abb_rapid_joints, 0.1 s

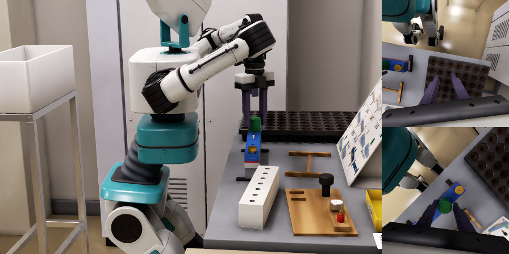R joints 120 7 -99 104 -62 79 -30, 326 39 122, 0 0 -100, 84 54 0, 50. L joints 117 70 -88 124 -66 107 -108, 330 293 172, 0 0 -100, -24 97 0, 38. Torso joints 273. Base. Camera 252 -1898 615, -7 96 -25, 100 7 -3
T_ROB_R: MoveAbsJ [120.1,6.7,-98.9,104.4,-61.9,78.7,-29.9], vmax, fine, tool0;
T_ROB_R: g_MoveTo 50.4;
T_ROB_L: MoveAbsJ [116.7,69.5,-87.7,124.1,-66.5,106.9,-108.0], vmax, fine, tool0;
T_ROB_L: g_MoveTo 37.9;
Set_torso [273.5];
Set_base [0.0,0.0,0.0];

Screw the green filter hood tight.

T_ROB_R: MoveAbsJ [116.0,7.1,-95.1,104.1,-65.2,82.6,-57.1], vmax, fine, tool0;
Set_base [0.1,0.0,0.0];
